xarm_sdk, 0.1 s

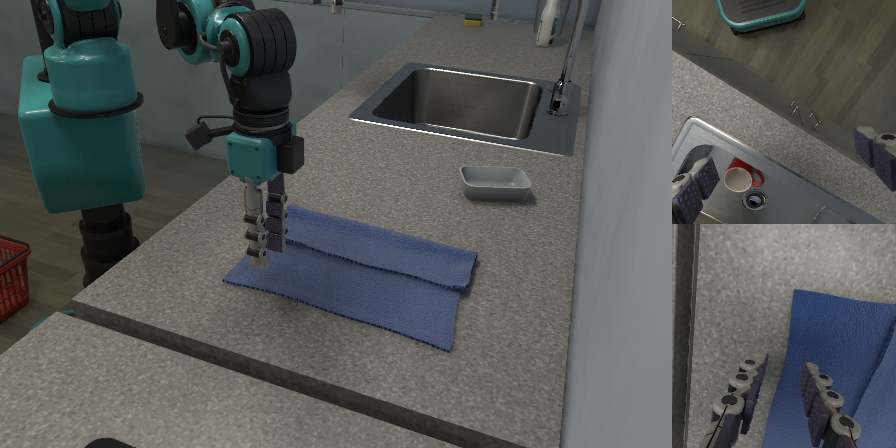R 197 -742 991, 1 -1 -100, 72 69 0, 33. L 588 21 1121, 0 0 -100, 0 100 0, 116. Camera 19 -1349 1405, 35 78 -52, 92 -39 3
right.set_servo_cartesian([196.8, -741.9, 991.3, -179.7, 0.8, 133.6])
right.set_gripper_position(239)
left.set_servo_cartesian([588.5, 20.7, 1121.2, 179.9, -0.1, 180.0])
left.set_gripper_position(850)

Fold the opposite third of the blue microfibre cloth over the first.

right.set_servo_cartesian([175.9, -733.6, 991.8, -180.0, 0.1, 130.7])
left.set_servo_cartesian([588.8, 20.5, 1121.1, 179.9, -0.1, 180.0])
